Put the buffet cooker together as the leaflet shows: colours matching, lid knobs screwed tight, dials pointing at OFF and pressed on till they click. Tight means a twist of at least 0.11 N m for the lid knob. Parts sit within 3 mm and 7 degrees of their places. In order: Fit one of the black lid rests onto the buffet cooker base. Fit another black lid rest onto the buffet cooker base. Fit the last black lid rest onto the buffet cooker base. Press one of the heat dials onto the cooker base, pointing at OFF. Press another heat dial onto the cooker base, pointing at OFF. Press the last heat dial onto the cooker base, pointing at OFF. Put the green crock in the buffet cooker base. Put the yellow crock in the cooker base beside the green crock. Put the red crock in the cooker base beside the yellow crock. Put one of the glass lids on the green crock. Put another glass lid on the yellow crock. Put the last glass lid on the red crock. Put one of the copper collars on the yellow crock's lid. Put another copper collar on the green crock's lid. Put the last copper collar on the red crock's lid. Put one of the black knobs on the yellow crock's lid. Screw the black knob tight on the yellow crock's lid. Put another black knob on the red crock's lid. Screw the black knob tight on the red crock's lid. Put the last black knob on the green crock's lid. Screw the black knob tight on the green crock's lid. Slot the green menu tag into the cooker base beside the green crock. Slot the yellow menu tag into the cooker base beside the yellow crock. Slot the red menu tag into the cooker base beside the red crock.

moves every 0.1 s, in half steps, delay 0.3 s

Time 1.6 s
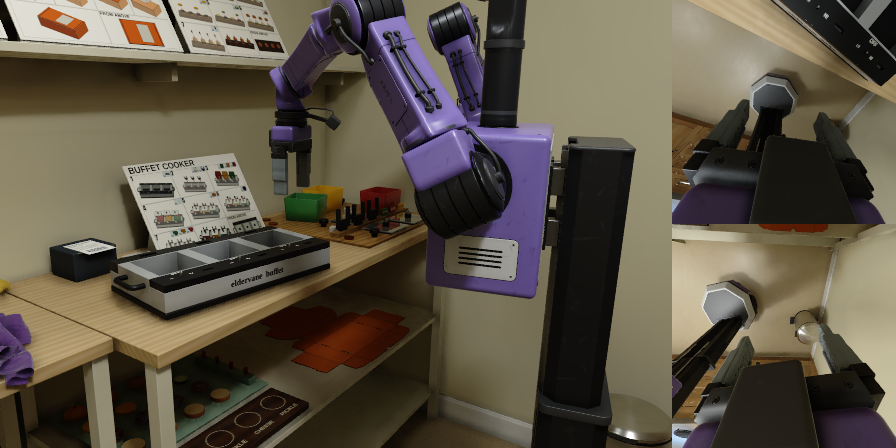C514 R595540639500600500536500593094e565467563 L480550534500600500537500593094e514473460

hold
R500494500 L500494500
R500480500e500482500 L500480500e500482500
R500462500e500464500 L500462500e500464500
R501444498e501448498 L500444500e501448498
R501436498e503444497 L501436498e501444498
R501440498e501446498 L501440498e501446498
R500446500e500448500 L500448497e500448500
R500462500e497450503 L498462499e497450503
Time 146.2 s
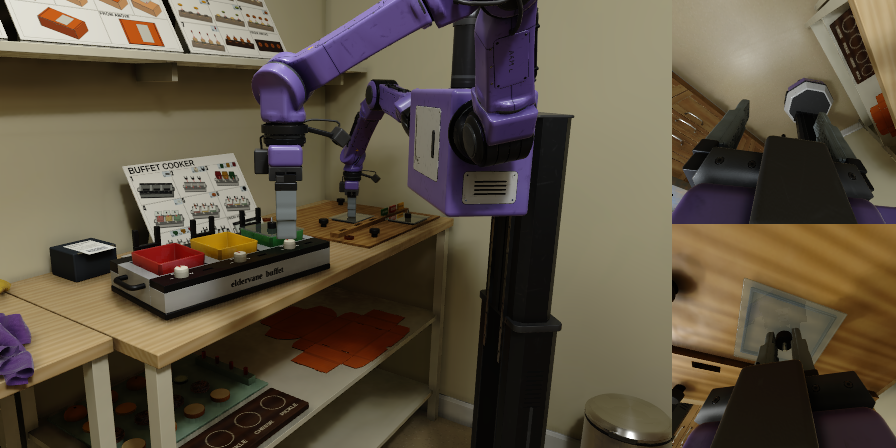C514 R517611743500600500508500600023e538502682 L484552458500600500489500599094e559460448

hold
R495478493
R489456480500496500500
R471432448500488500500
R458422414500480500500
R443422385498472499500
R438430370498468499500
R433440363498464499500
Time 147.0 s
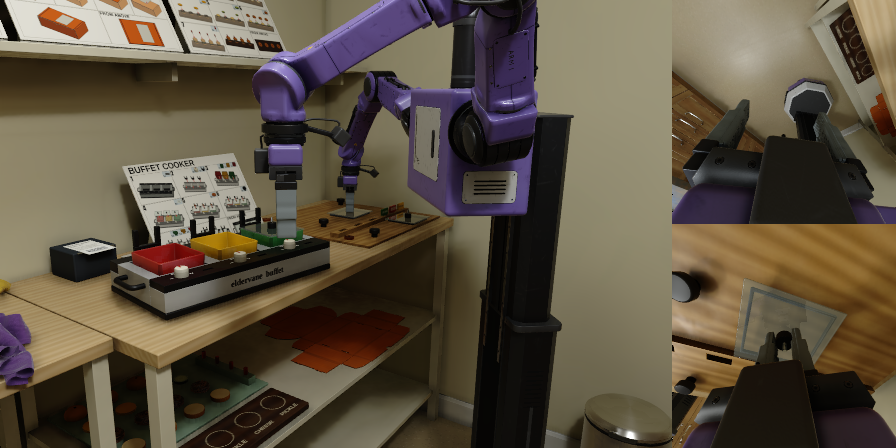C514 R513603736499600501503499600023e535491677 L484552458500600500489500599094e559460448

R432446362498464499500
R430452360498464499500
R430454358497464500500
R429458356497464500500
R429458356497462500500
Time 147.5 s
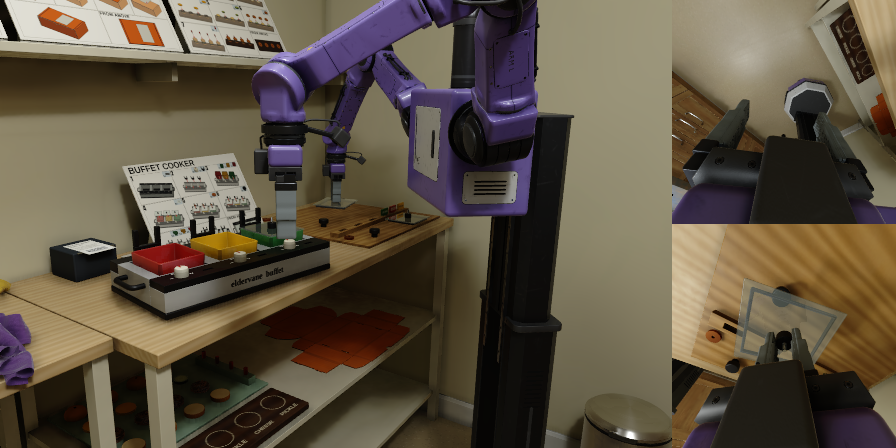C514 R499590709500600501479499598023e529472662 L484552458500600500489500599094e559460448

R429460356498462499500
R429462356500462500500
R427464355500462500500
R427466355499462502500
R427466355497462500500
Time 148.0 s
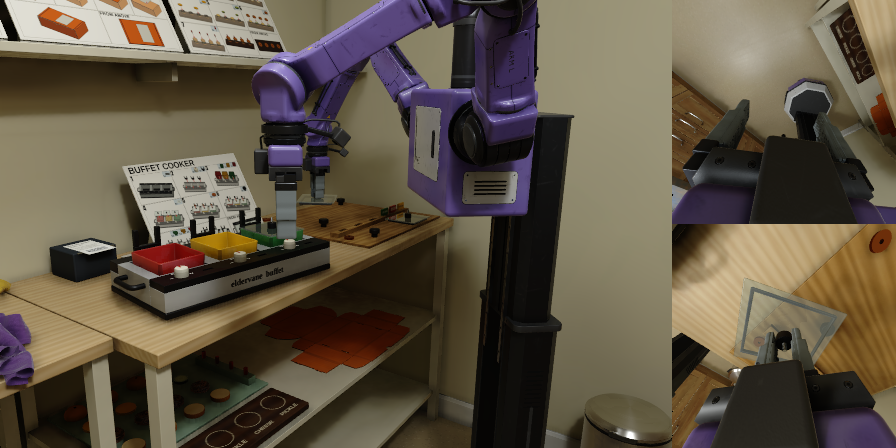C514 R484582680500600501454500589023e525461645 L484552458500600500489500599094e559460448

R429466356497464500500
R426468357498464499500
R427470355500462500500
R426474354500462500500e475502431
R427476352499462502500e475506434
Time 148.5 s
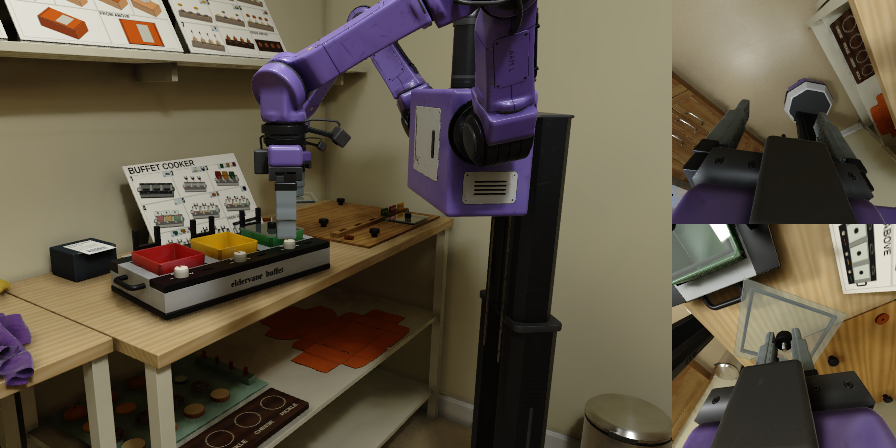C514 R469575650500600500433500574023e522457630 L484552458500600500489500599094e559460448

R426478354497462500500e470514437
R427480352497462500500e467520443
R426486354497462500500
R426492354499462502500
R426502354499462502500
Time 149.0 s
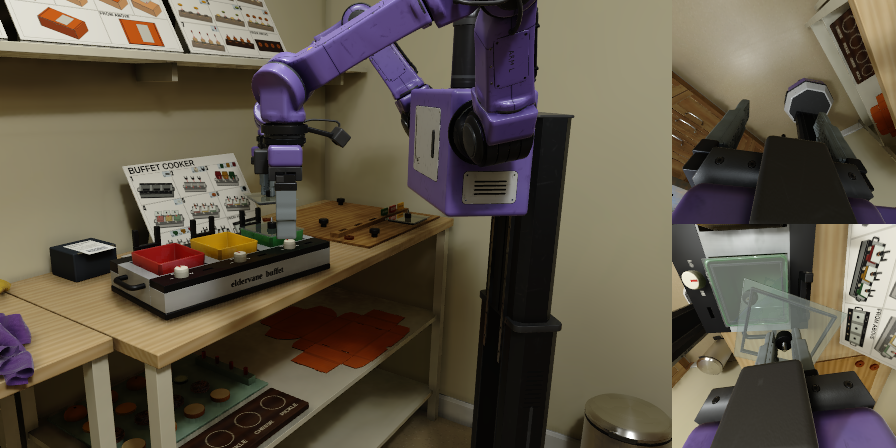C514 R454570620500600500415500553023e516459616 L484552458500600500489500599094e559460448

R429516356499464502500
R433540366499470502500
R442562384499478502500
R461574419
R478572455
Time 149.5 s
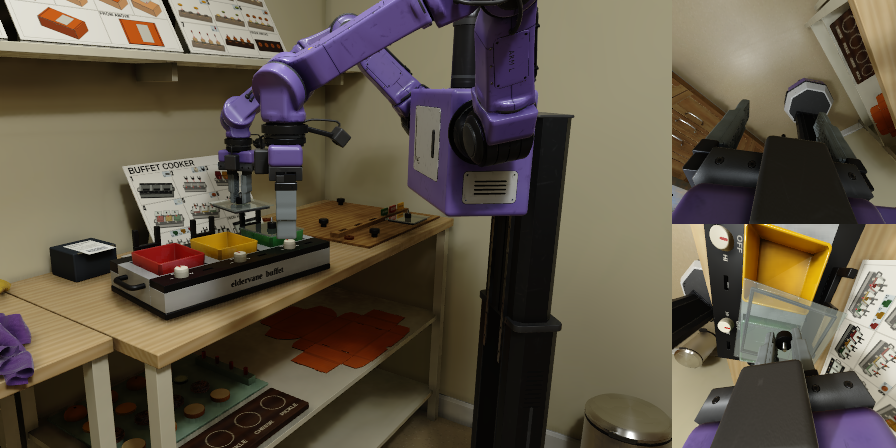C514 R439571591500600500404500529023e506469604 L484552458500600500489500599094e559460448

R492550482
hold
hold
R502500501
hold
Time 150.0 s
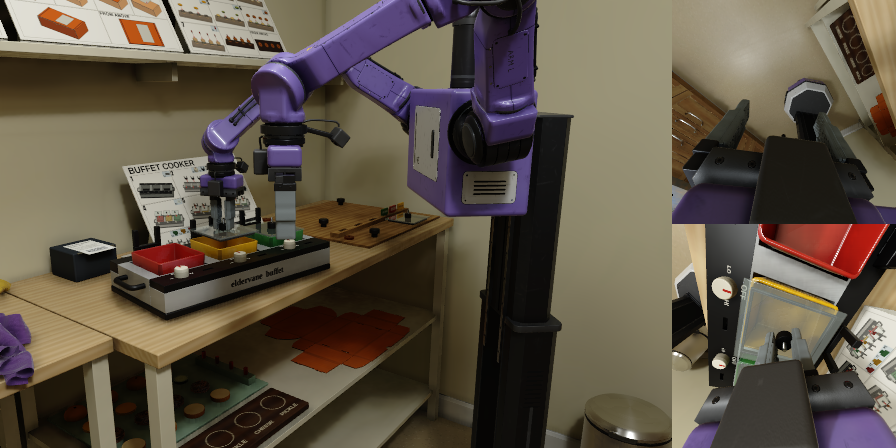C514 R433584580500600500403500524023e499480599 L484552458500600500489500599094e559460448

hold
hold
hold
R500502500
R500508500
R499512502
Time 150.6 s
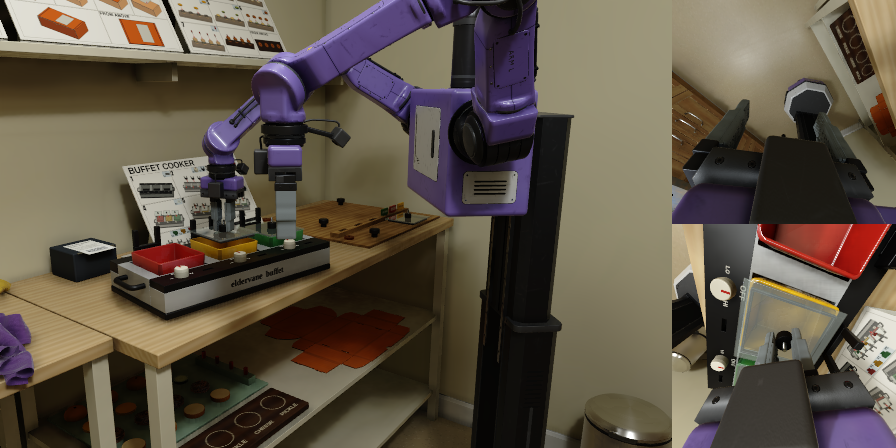C514 R433584580500600500403500524023e499480599 L484552458500600500489500599094e559460448

R499514502501500498500
R499514502
R500514500
R500512500
R500512500
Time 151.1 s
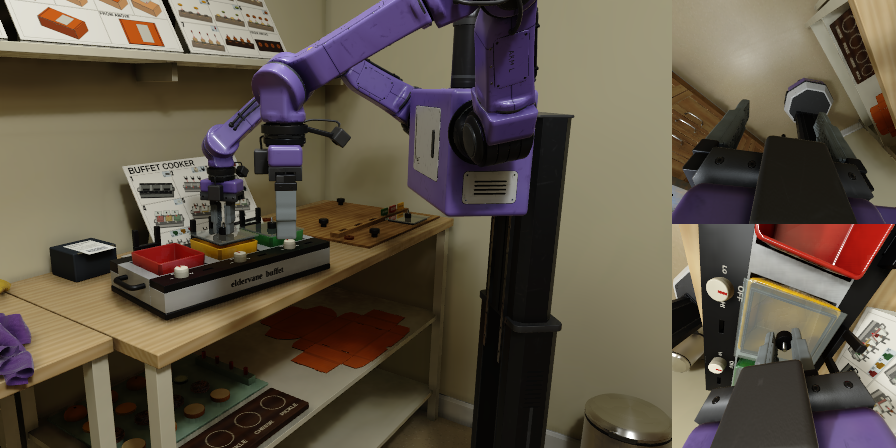C514 R433587580500600500403500524023e498482599 L484552458500600500489500599094e559460448

R500512500
hold
hold
R502504501
hold
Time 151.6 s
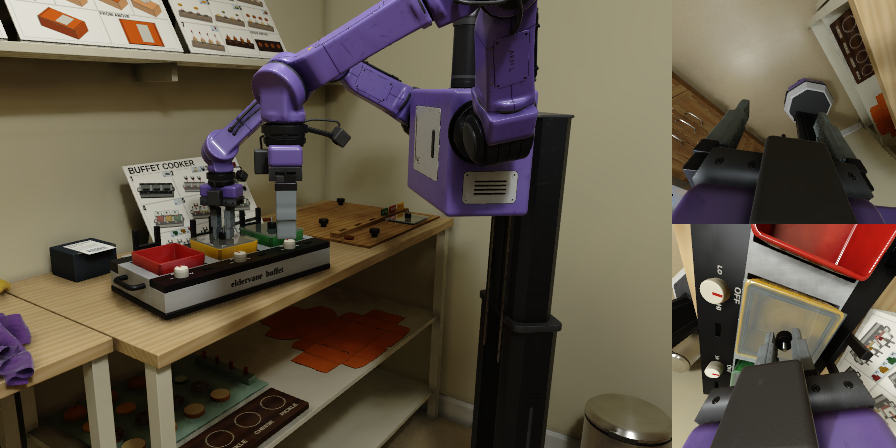C514 R433589580500600500403500524023e497483598 L484552458500600500489500599094e559460448

R500500500
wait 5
R502500501500500500515
hold
hold
hold
R500500500
hold
